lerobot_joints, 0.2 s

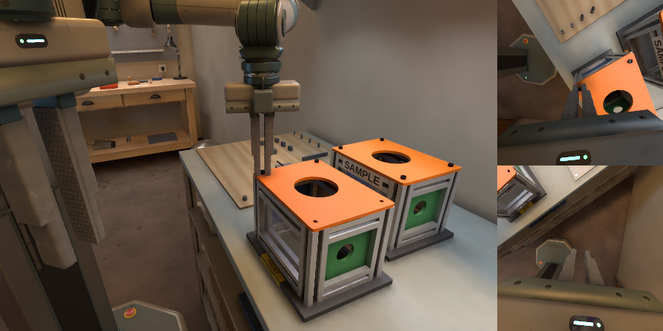R joints 75 57 -69 130 -91 102 -109, 466 -281 273, 0 0 -100, 0 -100 0, 20. L joints 86 28 -97 113 -97 83 -165, 527 81 184, 0 0 -100, 94 33 0, 9. Torso joints 865. Base. Camera 671 -416 422, -30 86 -41, 95 32 -3
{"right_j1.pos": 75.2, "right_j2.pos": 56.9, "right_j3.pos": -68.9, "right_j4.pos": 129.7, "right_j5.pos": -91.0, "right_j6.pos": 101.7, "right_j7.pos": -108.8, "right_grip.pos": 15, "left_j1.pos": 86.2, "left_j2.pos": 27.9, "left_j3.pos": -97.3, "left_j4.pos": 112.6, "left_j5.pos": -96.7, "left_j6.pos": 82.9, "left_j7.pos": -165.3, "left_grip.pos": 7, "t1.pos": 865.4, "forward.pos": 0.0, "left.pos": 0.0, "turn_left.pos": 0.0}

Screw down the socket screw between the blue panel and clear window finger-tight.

{"right_j1.pos": 75.2, "right_j2.pos": 56.9, "right_j3.pos": -68.9, "right_j4.pos": 129.7, "right_j5.pos": -91.0, "right_j6.pos": 101.7, "right_j7.pos": -108.8, "right_grip.pos": 15, "left_j1.pos": 86.3, "left_j2.pos": 27.9, "left_j3.pos": -97.3, "left_j4.pos": 112.6, "left_j5.pos": -96.7, "left_j6.pos": 83.0, "left_j7.pos": -165.8, "left_grip.pos": 0, "t1.pos": 865.5, "forward.pos": 0.0, "left.pos": 0.0, "turn_left.pos": 0.0}
